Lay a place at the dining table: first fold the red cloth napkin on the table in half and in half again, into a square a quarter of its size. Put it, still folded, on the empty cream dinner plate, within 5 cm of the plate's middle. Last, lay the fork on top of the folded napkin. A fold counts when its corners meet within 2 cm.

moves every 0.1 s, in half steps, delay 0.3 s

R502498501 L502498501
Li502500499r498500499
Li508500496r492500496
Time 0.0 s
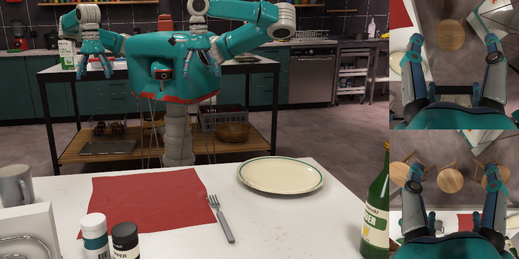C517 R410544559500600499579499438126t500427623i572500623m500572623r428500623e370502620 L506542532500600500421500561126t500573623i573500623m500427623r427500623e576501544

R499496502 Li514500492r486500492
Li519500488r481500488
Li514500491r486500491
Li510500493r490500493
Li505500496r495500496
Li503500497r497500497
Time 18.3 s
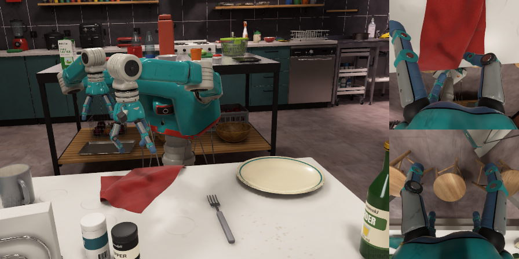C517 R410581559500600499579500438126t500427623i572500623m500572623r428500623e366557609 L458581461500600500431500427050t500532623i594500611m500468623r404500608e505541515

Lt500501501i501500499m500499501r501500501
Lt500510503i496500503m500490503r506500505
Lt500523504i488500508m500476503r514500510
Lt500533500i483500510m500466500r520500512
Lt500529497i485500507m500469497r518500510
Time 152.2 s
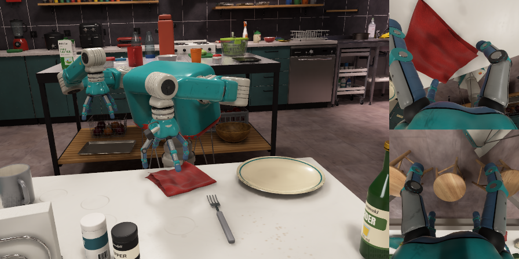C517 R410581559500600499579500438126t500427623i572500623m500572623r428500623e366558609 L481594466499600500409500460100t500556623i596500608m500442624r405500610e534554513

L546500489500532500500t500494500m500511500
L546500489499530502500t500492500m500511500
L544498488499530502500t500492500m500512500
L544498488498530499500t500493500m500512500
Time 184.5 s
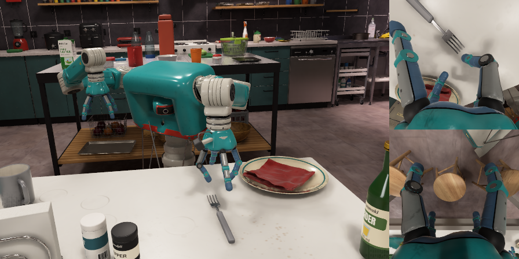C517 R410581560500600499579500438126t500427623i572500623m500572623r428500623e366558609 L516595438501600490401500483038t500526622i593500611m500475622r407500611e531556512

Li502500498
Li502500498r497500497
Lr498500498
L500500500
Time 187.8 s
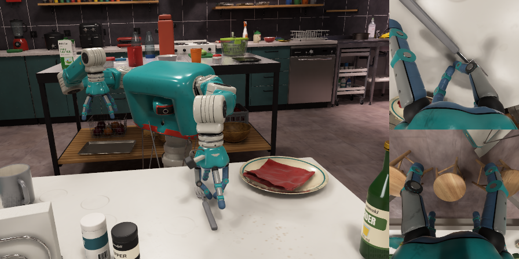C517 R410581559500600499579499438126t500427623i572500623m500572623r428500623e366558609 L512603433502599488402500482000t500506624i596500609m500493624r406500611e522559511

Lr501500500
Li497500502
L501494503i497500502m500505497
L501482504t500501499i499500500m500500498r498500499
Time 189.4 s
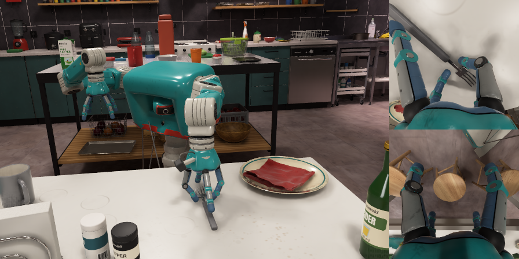C517 R410581559500600499579500438126t500427623i572500623m500572623r428500623e366558609 L506604432502599488401500483025t500520623i594500611m500481623r407500611e510557511

Lt500495500m500505500e487498500
L501496504t500495500
Lt500495500m500505500
Lt500495500m500505500
Lt500495500m500505500
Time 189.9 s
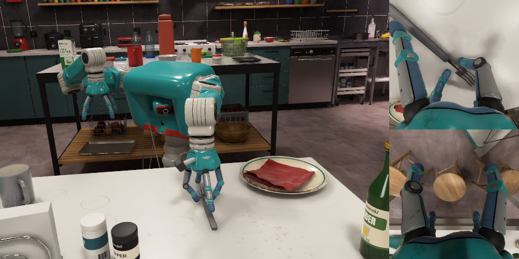C517 R410581560500600499579499438126t500427623i572500623m500572623r428500623e366558609 L507604433502599488401500483020t500517623i593500611m500483623r407500612e509557511

Lt500495500m500505500
Lt500495500m500505500
Lt500495500m500505500
Lt500499499m500502499
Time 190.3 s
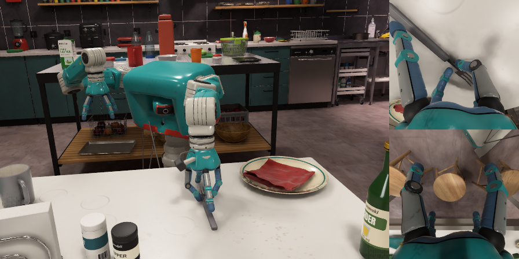C517 R410581559500600499579500438126t500427623i572500623m500572623r428500623e366558609 L507604433502599488401500483009t500511623i593500611m500488623r407500612e506556512

Lt500496497i502500498m500507496r497500498
Lt500494496i499500501m500509494r501500500
Li497500502r503500502
Li497500503m500508496r505500504
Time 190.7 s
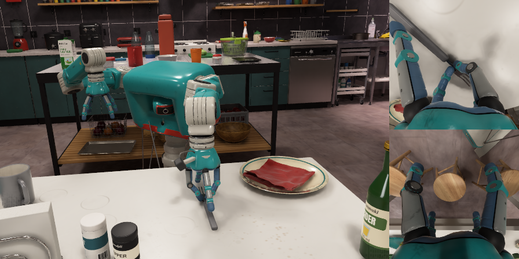C517 R410581560500600499579499438126t500427623i572500623m500572623r428500623e366558609 L507604433502599488401500483003t500507624i593500611m500491624r407500612e506556512

Li497500502m500506497r505500504
Li495500503m500506497r506500504
Li495500503
L500500500i495500503r504500502
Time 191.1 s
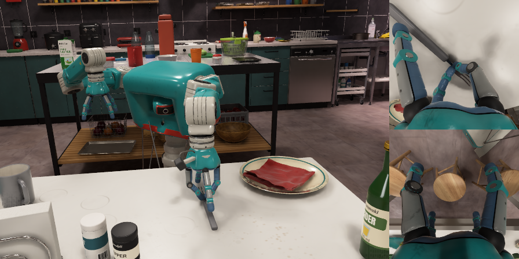C517 R410581560500600499579499438126t500427623i572500623m500572623r428500623e366558609 L507604433502599488401500483000t500505622i590500614m500495621r410500614e506556512

L501500498i494500503r504500503
Li495500503r505500503e531510496
L501500503i496500502r504500502e562514492
L500498511r501500500e594512499
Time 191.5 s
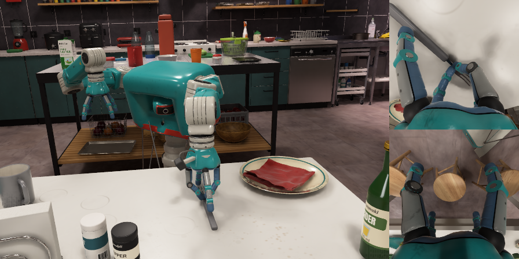C517 R410581560500600499579499438126t500427623i572500623m500572623r428500623e366558609 L506604433502599488401500483000t500505622i585500617m500495621r416500617e506556512

L500496523r502500501e597510502
L496496537r502500501
L494496547498500499500r502500501
L493498557
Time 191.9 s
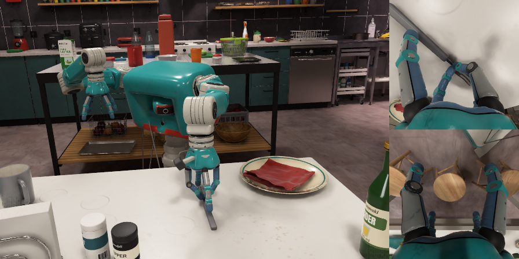C517 R410581559500600499579499438126t500427623i572500623m500572623r428500623e366558609 L506604434502599488401500484000t500505622i579500620m500495621r419500619e519558511

L491498562500500500500
L489498562
L491498556
L492498546
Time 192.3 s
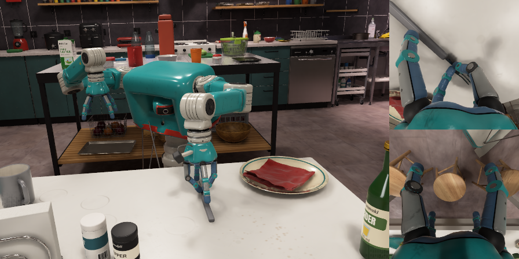C517 R410581560500600499579499438126t500427623i572500623m500572623r428500623e366558609 L505604444502599487401500483000t500505622i579500620m500495621r421500620e538559514

L497498527
hold
hold
hold
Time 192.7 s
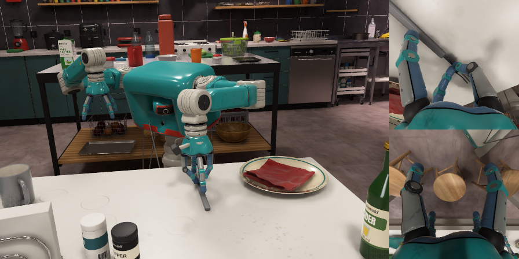C517 R410581560500600499579499438126t500427623i572500623m500572623r428500623e366558609 L502604456502599488401500483000t500505622i579500620m500495621r421500620e548557517

L500494500
L501490496t500502499i505500498m500500499r496500498
L504484476500500500500t500511501i510500494m500490501r488500493
L508480454502500501500t500516501i511500493m500483502r486500491
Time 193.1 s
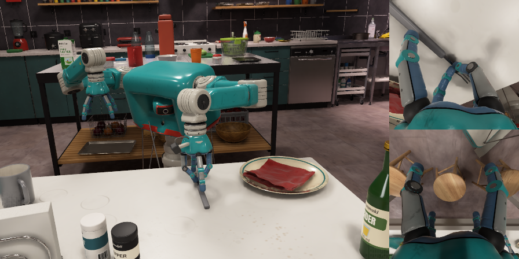C517 R410581560500600499579499438126t500427623i572500623m500572623r428500623e366558609 L502604457502599488401500483000t500505622i579500620m500495621r421500620e549557518

L510488440506500502500t500514501i511500492m500484502r489500492
L512496436506502500500i509500493r493500494
L509504450506502500500
L507512468504500501500
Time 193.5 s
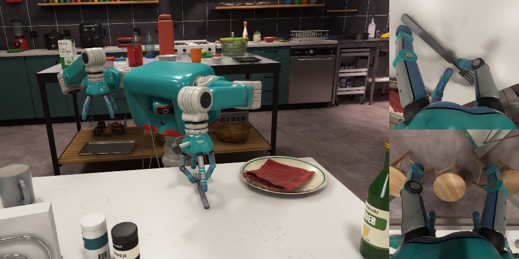C517 R410581560500600499579499438126t500427623i572500623m500572623r428500623e366558609 L503601450502599490401500483019t500517623i589500614m500485622r409500613e544557516

L506514483502500501500r498500499
L503512492
L499504497500500500500
hold
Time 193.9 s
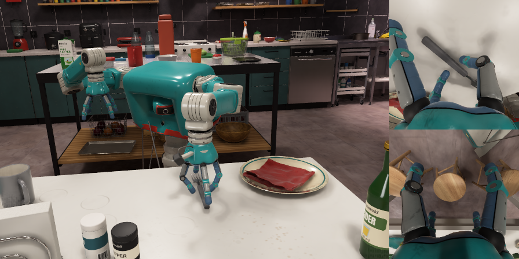C517 R410581559500600499579499438126t500427623i572500623m500572623r428500623e366558609 L505603440501600494401500484031t500522623i596500609m500478623r405500609e528558511

L500498500r499500499
hold
hold
L501498503t500498500m500502500
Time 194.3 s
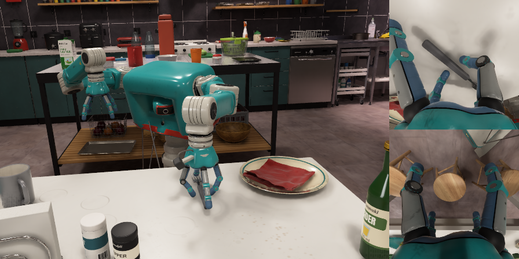C517 R410581559500600499579499438126t500427623i572500623m500572623r428500623e366558609 L505605439501600495401500484031t500522623i596500609m500478623r405500610e525559511

Lt500496500m500504500
L502500501t500496500
Lt500496500m500504500
Lt500496500m500504500
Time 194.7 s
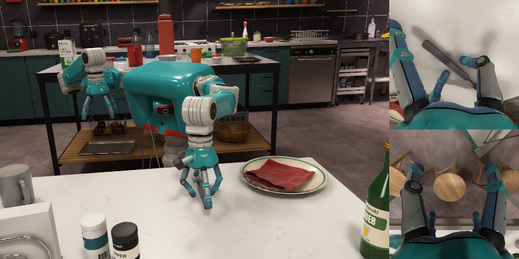C517 R410581559500600499579499438126t500427623i572500623m500572623r428500623e366558609 L505605439501600495401500484029t500521623i596500609m500479623r405500610e525559511

Lt500496500m500504500
Lt500496500m500504500
Lt500496500m500504500
Lt500496500m500504500
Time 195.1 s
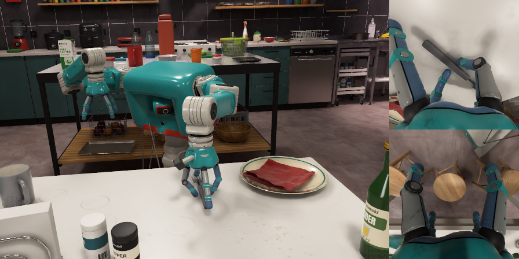C517 R410581560500600499579499438126t500427623i572500623m500572623r428500623e366558609 L505605439501600495401500484020t500516623i596500609m500483623r405500610e525559511

Lt500496500m500504500
Lt500501500m500501500
L502500501t500496498i499500501m500506497r499500499
Lt500492495i495500504m500512493r502500502
L501496503t500489494m500515491r505500504
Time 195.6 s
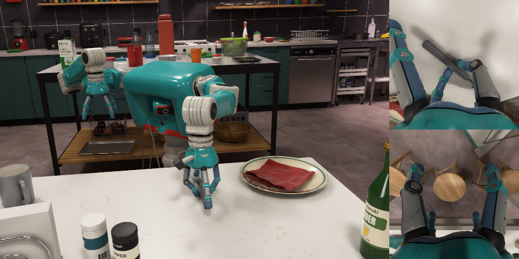C517 R410581560500600499579499438126t500427623i572500623m500572623r428500623e366558609 L505605439501600495401500484012t500512623i596500609m500487623r405500610e525559511

L504480508i495500504r506500505
L506460513i495500504r506500505
L515442518i495500504r505500504
L531438521i494500504m500514493
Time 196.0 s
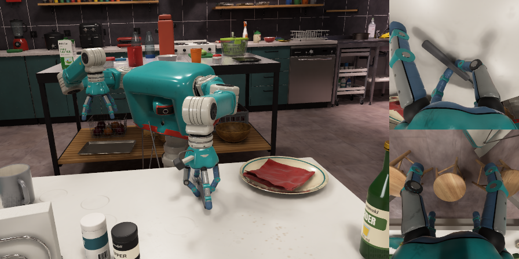C517 R410581559500600499579500438126t500427623i572500623m500572623r428500623e366558609 L506604439501600495401500484009t500511622i592500612m500488622r408500613e525559511

L562450524i494500504r503500502
L590470523
L602482523i495500503
L603486521
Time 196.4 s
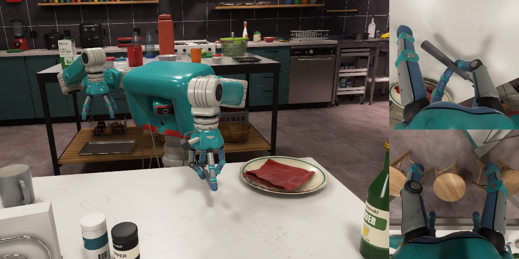C517 R410581559500600499579499438126t500427623i572500623m500572623r428500623e366558609 L510593443501600494401500484009t500511622i586500617m500488622r414500617e531555513

L603488519500504500500
L602492517497506501500
L596498516496506501500
L586500513494506500500
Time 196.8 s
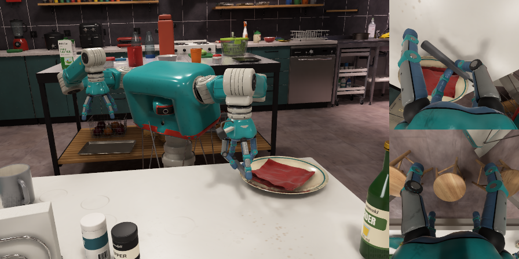C517 R410581560500600499579499438126t500427623i572500623m500572623r428500623e366558609 L533590447501600495401500484009t500511622i581500620m500489622r417500619e548552518

L573504510
L556510509498502499500
L542514506
L532512505
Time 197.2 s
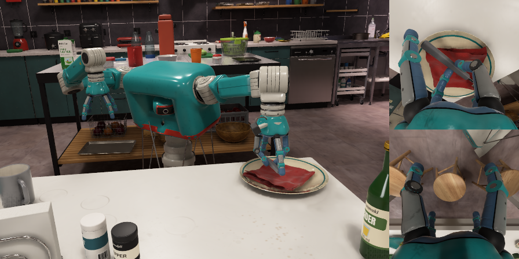C517 R410581560500600499579499438126t500427623i572500623m500572623r428500623e366558609 L553590450501600491401500489009t500511622i580500620m500489622r417500619e560550525

L518504502
L506500502
hold
hold
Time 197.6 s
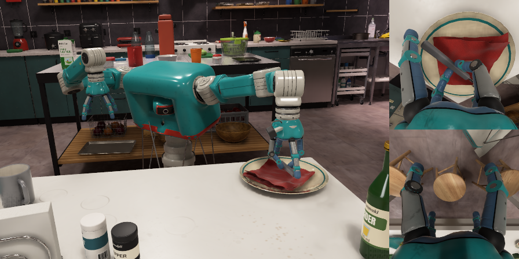C517 R410581559500600499579499438126t500427623i572500623m500572623r428500623e366558609 L562593451501600491401500489009t500511622i580500620m500489622r417500619e564550528

L499506502498500499500
L499516504
L499518504497500501500
L498516499
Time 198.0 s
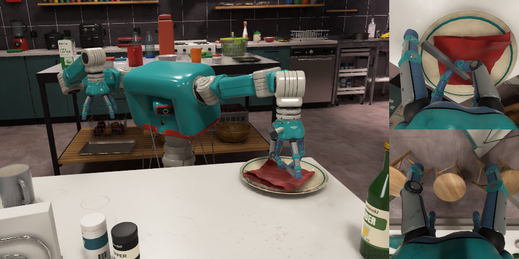C517 R410581559500600499579499438126t500427623i572500623m500572623r428500623e366558609 L562593451501600491401500490009t500511622i580500620m500489622r417500619e564550528

L499512497
L499510497
L500504500
hold
